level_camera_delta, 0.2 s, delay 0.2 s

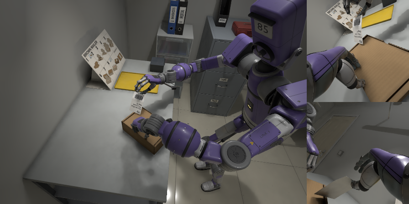R -49 614 690, -72 53 -44, -45 -85 -27, 32, tips 15 22 124, 24 69 126, 6 69 126, -10 40 66. L -23 710 483, -1 100 1, 59 1 -81, 38, tips 16 -21 124, 21 -74 125, 4 -75 125, -12 -75 121. Base. Camera 805, 3 71 70, 100 -4 0

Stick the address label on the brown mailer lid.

R501480485500502501499t501500500i500500500m500500500r500500500 L522468492501495500545t496528499i500481500m500481500r500481500 B500500500
